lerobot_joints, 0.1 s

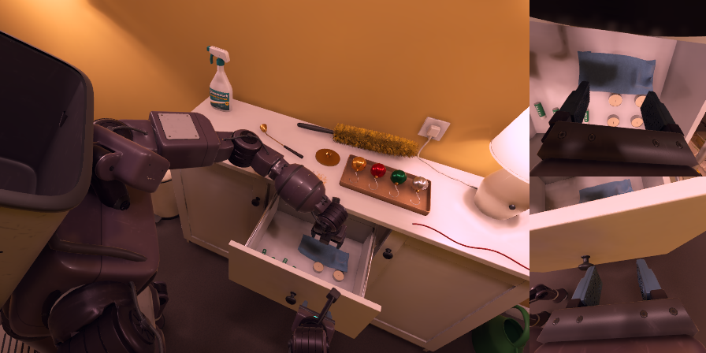R joints 57 79 -43 123 -133 34 -157, 662 -222 150, 50 49 -71, 71 -71 1, 56. L joints 110 30 -81 64 -116 77 -76, 837 1 119, 23 14 -96, 64 -76 4, 80. Torso joints 72. Camera 360 -423 972, 31 64 -71, 93 -36 8
{"right_j1.pos": 57.3, "right_j2.pos": 79.3, "right_j3.pos": -43.3, "right_j4.pos": 122.6, "right_j5.pos": -132.9, "right_j6.pos": 33.9, "right_j7.pos": -156.8, "right_grip.pos": 59, "left_j1.pos": 110.5, "left_j2.pos": 30.3, "left_j3.pos": -81.0, "left_j4.pos": 64.1, "left_j5.pos": -115.9, "left_j6.pos": 76.6, "left_j7.pos": -76.0, "left_grip.pos": 85, "t1.pos": 72.1}

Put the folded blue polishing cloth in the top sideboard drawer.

{"right_j1.pos": 57.2, "right_j2.pos": 79.3, "right_j3.pos": -43.2, "right_j4.pos": 122.6, "right_j5.pos": -132.9, "right_j6.pos": 33.8, "right_j7.pos": -156.8, "right_grip.pos": 59, "left_j1.pos": 109.6, "left_j2.pos": 33.1, "left_j3.pos": -83.2, "left_j4.pos": 68.3, "left_j5.pos": -114.4, "left_j6.pos": 74.6, "left_j7.pos": -91.6, "left_grip.pos": 89, "t1.pos": 72.0}
